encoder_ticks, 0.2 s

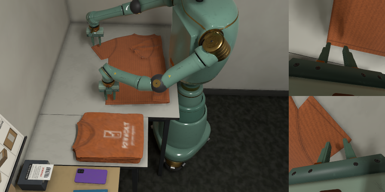R joints 51 40 -41 49 85 -98 -50, 526 -466 50, 0 0 -100, 98 -22 0, 34. L joints 56 2 -58 55 77 -106 -26, 528 47 52, 0 -1 -100, -98 21 0, 34. Torso joints 395. Base. Camera 635 1085 1255, -19 -63 -76, -96 27 2
2627,2505,1585,2606,3011,937,1475,34,2686,2070,1385,2669,2919,841,1749,34,395,0,0,2048

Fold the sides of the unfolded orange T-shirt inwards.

2628,2502,1585,2595,3007,944,1466,34,2686,2067,1384,2659,2915,849,1742,34,395,0,0,2048
